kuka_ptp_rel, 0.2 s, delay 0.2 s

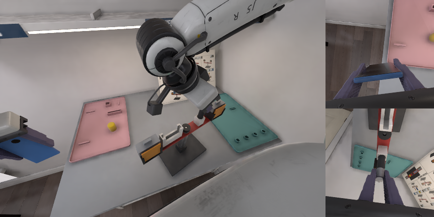R joints 140 29 -120 128 -65 104 -14, 322 -271 1114, 6 -64 -76, 100 8 1, 18. L joints 92 62 -83 115 -98 90 -120, 468 285 1012, 24 3 -97, 13 -99 0, 71. Torso joints 391. Base. Head -25 45. Camera 144 -34 1362, 64 -30 -71, -42 -91 0

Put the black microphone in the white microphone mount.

R: PTP_REL {A1 -0.24, A2 -0.04, A3 -0.13, A4 0.14, A5 -0.23, A6 -0.20, A7 0.22}
R: GRIP(0.4)
L: GRIP(61.1)
